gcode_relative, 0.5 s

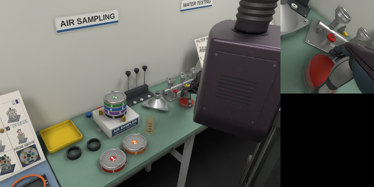R 273 -519 806, 2 -2 -100, 71 -71 3, 81, tips 13 -10 103, 18 85 105, 4 86 105, -10 84 102, -23 83 88. Base. Camera 47 478 1487, 39 -75 -54, -88 -47 1

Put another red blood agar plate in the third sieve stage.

G91 G1 X0.0 Y0.0 Z0.0 A0.0 B0.0 C0.0 S67.6
M100 (thumb) 0.2 9.3 2.3
M100 (index) -0.7 -7.5 2.5
M100 (middle) -0.1 -3.0 0.3
M100 (ring) 0.0 0.2 0.3
M100 (little) -0.5 0.3 -0.3
